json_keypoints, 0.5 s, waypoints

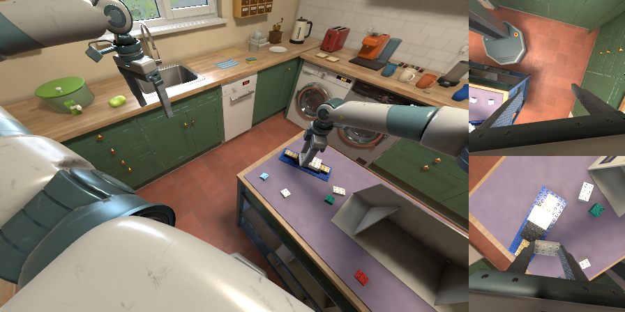R 676 -8 966, 0 0 -100, -94 -34 0, 62. L 400 543 1204, 0 0 -100, 0 100 0, 128. Base. Camera 121 42 1537, 54 32 -78, 51 -86 0
{"right": {"points": [675.8, -8.1, 1085.5, 714.6, 5.8, 965.5, 637.2, -22.5, 965.5]}, "left": {"points": [400.3, 543.5, 1324.0, 400.0, 617.4, 1203.9, 400.2, 469.4, 1204.1]}, "base": [0.0, 0.0, 0.000]}

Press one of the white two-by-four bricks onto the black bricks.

{"right": {"points": [715.0, -7.9, 1078.2, 751.9, -9.4, 958.4, 679.3, -8.2, 958.0]}, "left": {"points": [400.0, 543.6, 1324.1, 399.9, 617.4, 1204.0, 400.0, 469.4, 1204.2]}, "base": [0.0, -0.1, 0.000]}
